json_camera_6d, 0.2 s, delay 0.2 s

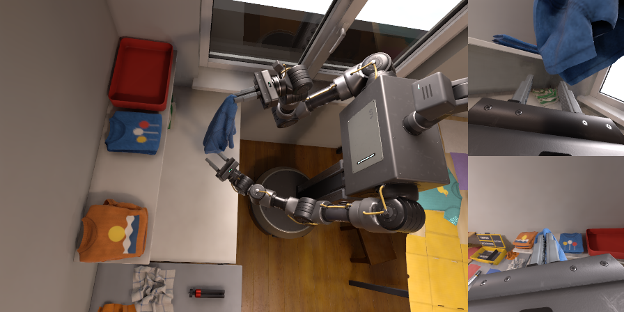R 10 -185 851, -96 28 -6, -29 -92 28, 4. L -102 -1 1248, -73 -68 -9, 62 -71 34, 50. Base. Camera 1434, 14 -33 -93
{"right": {"position": [0.010, -0.185, 0.851], "rotation": [-0.026, -0.283, -0.959, -0.289, -0.916, 0.278], "gripper": 0.004}, "left": {"position": [-0.102, -0.001, 1.248], "rotation": [0.296, -0.195, -0.935, 0.616, -0.710, 0.343], "gripper": 0.050}, "base": [0.000, 0.000, 0.000]}

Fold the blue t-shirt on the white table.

{"right": {"position": [0.010, -0.185, 0.850], "rotation": [-0.025, -0.283, -0.959, -0.290, -0.916, 0.278], "gripper": 0.006}, "left": {"position": [-0.112, -0.017, 1.252], "rotation": [0.335, -0.184, -0.924, 0.559, -0.751, 0.352], "gripper": 0.050}, "base": [0.000, 0.000, 0.000]}
